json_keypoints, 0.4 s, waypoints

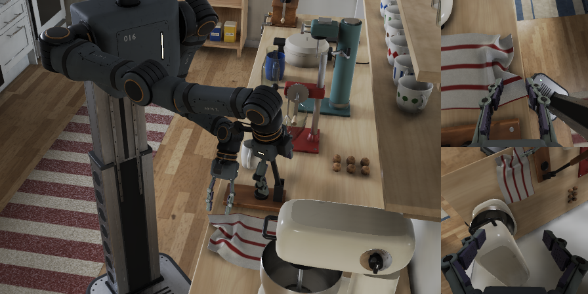R 642 67 1289, -6 30 -95, -35 89 30, 106. L 358 103 965, 31 -39 -87, -78 -63 1, 46. Camera 1395 -634 2078, -67 48 -57, 57 82 1
{"right": {"points": [648.8, 30.9, 1403.3, 663.5, 11.0, 1270.1, 619.6, 122.8, 1308.1]}, "left": {"points": [321.3, 149.7, 1068.8, 332.9, 82.2, 965.0, 384.0, 123.6, 964.6]}}

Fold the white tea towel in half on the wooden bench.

{"right": {"points": [629.9, 18.5, 1251.4, 630.6, 26.2, 1116.1, 598.9, 129.7, 1180.5]}, "left": {"points": [320.7, 150.8, 1068.3, 332.3, 82.3, 965.0, 383.7, 123.3, 964.6]}}
